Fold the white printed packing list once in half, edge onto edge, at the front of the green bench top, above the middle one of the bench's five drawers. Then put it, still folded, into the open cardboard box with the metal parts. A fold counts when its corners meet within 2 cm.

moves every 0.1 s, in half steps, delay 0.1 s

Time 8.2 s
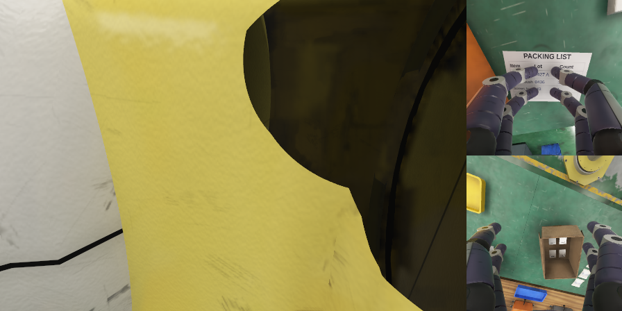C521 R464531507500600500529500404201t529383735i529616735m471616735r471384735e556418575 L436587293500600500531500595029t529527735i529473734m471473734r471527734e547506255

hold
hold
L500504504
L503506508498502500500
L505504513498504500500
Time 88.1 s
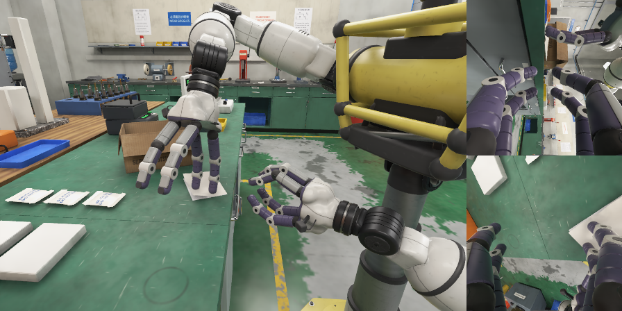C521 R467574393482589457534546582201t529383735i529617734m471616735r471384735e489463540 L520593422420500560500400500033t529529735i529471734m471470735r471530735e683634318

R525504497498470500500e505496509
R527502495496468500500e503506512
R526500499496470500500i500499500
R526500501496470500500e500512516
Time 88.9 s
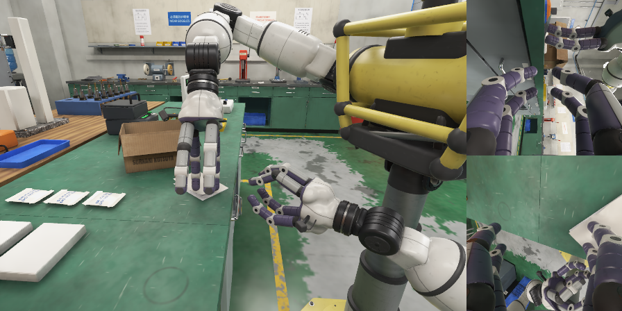C521 R478574392501588453497547588201t529383735i529617735m471617734r471384735e490463543 L520593422420500560500400500033t529529735i529471734m471470735r471530735e683634318

hold
Ri500501500
hold
hold
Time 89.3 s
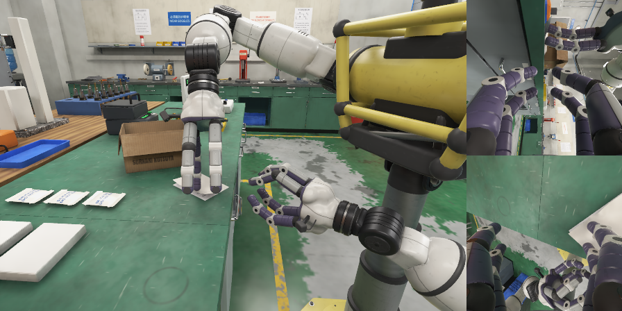C521 R480574393503588453494547588201t529383735i529616734m471617734r471384735e489464544 L520593422420500560500400500033t529529735i529471734m471470735r471530735e683634318

hold
hold
R508502501498492500500e500502502
R516500504498486500500e502498502
R519500506500482500500e504494502
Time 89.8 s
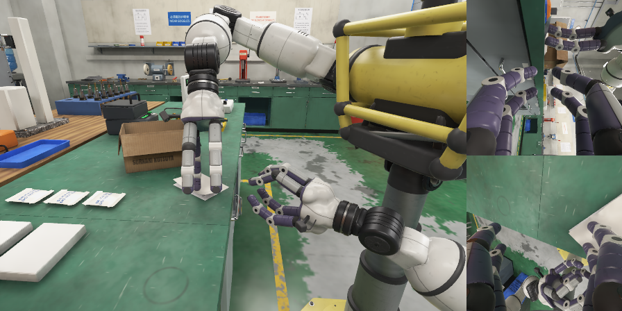C521 R481574393504588453492547588201t529383735i529617734m471617734r471384735e489464544 L520593422420500560500400500033t529529735i529471734m471470735r471530735e683634318

R521500509500480498500e501504506
R523500511498476498500e497516510
R525500513498474498500e499510508
R527502513500472500500e502500502
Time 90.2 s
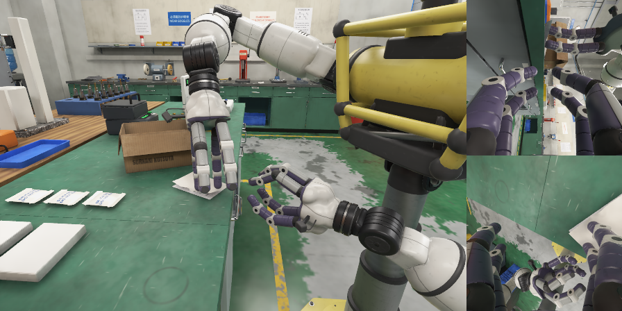C521 R485574394511588454479547586201t529383735i529617734m471617734r471384735e490464544 L520593422420500560500400500033t529529735i529471734m471470735r471530735e683634318

R531502514500472500500e500506502 Le500502502
R530502518500472498500e500504504
R531502524500470496500e500498502
R533500524500468496500e498506504
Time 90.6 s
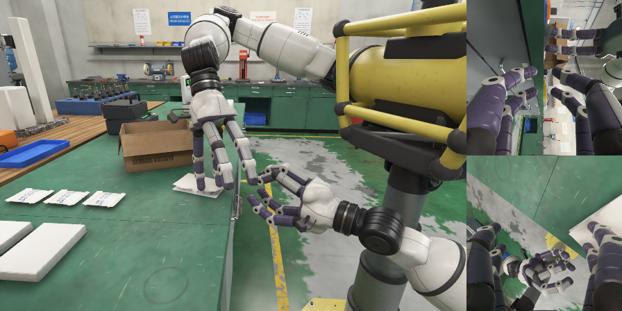C521 R492574398519588457461547579201t529383735i529617734m471616735r471384735e490464545 L520593422420500560500400500033t529529735i529471734m471470735r471530735e683634318

R533500524500468498500e495516507
R535502528500466498500e498510504
R535502530500466498500e502496498
R534502532500466498500e500498498
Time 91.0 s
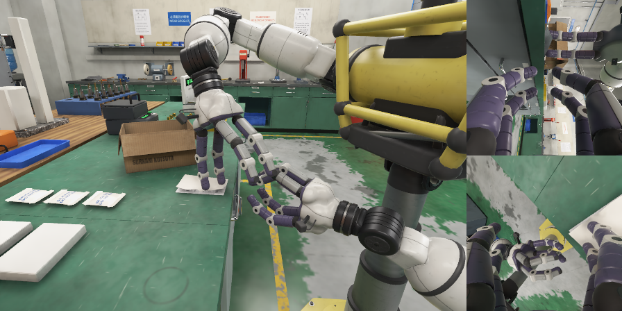C521 R500574404529588463443547567201t529383735i529617734m471616735r471384735e490465546 L520593423420500560500400500033t529529735i529471734m471470735r471530735e683634318

R532502534502466496500
R532502536502466496500e498500496
R532502534502468498500e503488492
R534502536500468498500e502492496
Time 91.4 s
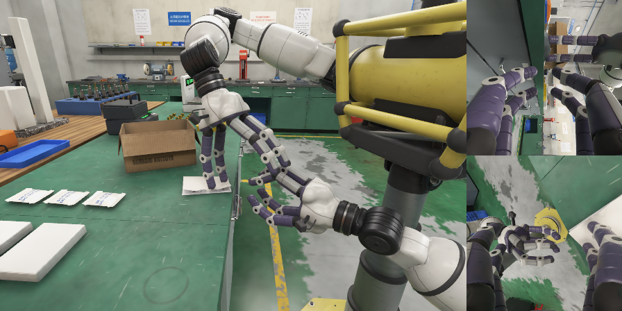C521 R507574411538588472428547551201t529383735i529617734m471616735r471384735e490465546 L520593423420500560500400500033t529529735i529471734m471470735r471530735e683634318

R529502540500468496500e498502500
R523502541502470496500e496510502
R524502537502472498500e494512499
R524502535502472498500e496508498
